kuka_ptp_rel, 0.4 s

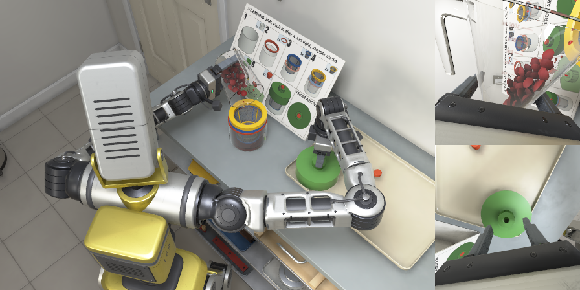R joints -46 98 49 108 96 -91 -64, 372 -414 113, 0 0 -100, -100 3 0, 64. L joints 50 10 -55 99 -3 -35 124, 563 -108 229, 78 -63 5, 18 14 -97, 100. Torso joints 423. Base. Camera -415 -371 1229, 55 20 -81, 24 -97 -7

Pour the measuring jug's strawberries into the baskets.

L: PTP_REL {A1 -0.06, A2 0.01, A3 -0.13, A4 0.23, A5 -1.02, A6 0.30, A7 -0.58}
L: GRIP(85.0)
